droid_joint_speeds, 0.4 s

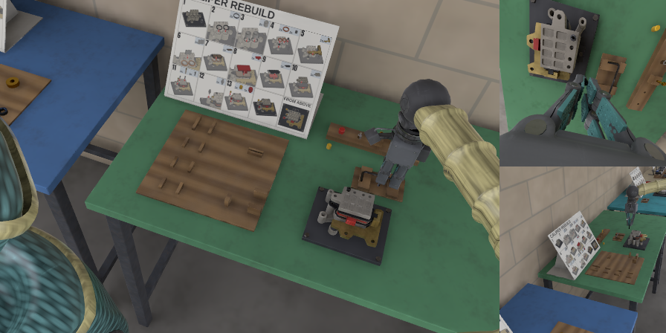R joints 128 55 50 101 108 79 -58, 740 -383 133, 1 -1 -100, 100 8 1, 8. Torso joints 561. Base. Camera -6 -359 971, 57 24 -78, 46 -88 7

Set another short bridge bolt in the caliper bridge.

[0.07, 0.09, -0.01, 0.19, -0.03, 0.03, -0.03, 1.00, 0.000, 0.000, 0.000, 0.000]
